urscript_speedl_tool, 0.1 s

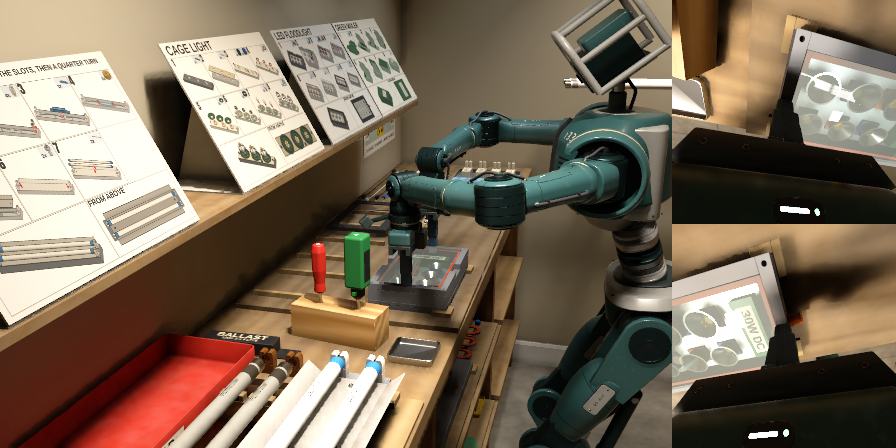R 228 593 1803, 3 100 1, 33 -2 94, 0. L 139 593 1540, 2 100 -2, 33 1 94, 0. Base. Camera 675, -1 29 96, 100 2 0

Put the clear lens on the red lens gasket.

speedl(in_tool([0.003, 0.017, 0.000, 0.00, 0.00, 0.00]), a=5) # right
rq_move(255) # right
speedl(in_tool([0.003, -0.015, 0.000, 0.00, 0.00, 0.00]), a=5) # left
rq_move(255) # left
set_base([0.000, 0.000, 0.00])
